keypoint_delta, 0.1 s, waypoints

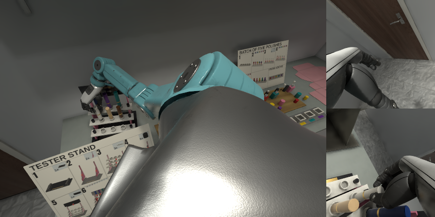R -325 554 474, -9 99 10, -76 0 -65, 11, tips 16 33 124, 22 60 125, 4 60 125. L -475 198 -163, 0 100 0, 95 0 -32, 96, tips 15 12 123, 21 -106 124, 4 -106 125. Base. Head -71 50. Camera 750, 0 76 65, 100 0 0

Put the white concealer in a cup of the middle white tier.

R498504500493501493511501508t502515495i499490496m500495498 L500500500500501500500501500 B500500500
